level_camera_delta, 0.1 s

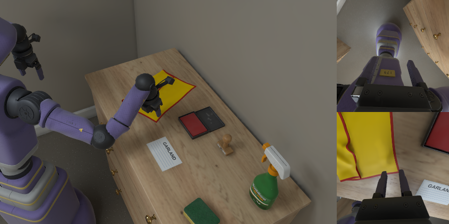R -38 855 781, 15 97 19, 77 0 -64, 26. L -498 768 884, 0 100 0, 95 0 -30, 68. Camera 1756, 1 74 67, 100 -1 0

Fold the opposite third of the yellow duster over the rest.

R500501500500500500500 L500500500500500500500
